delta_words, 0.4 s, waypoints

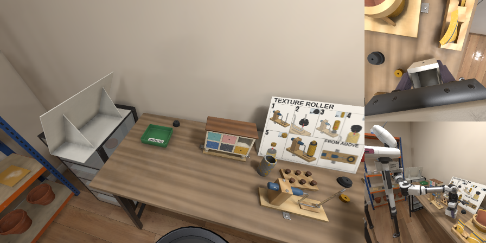R 678 544 136, 21 98 3, 12 0 -99, 56. Base. Camera 614, 0 65 76, 100 0 0

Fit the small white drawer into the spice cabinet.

R left 71 up 112 away 93 tipaway 2 cw 22 tipleft 3 close 10 B500500500
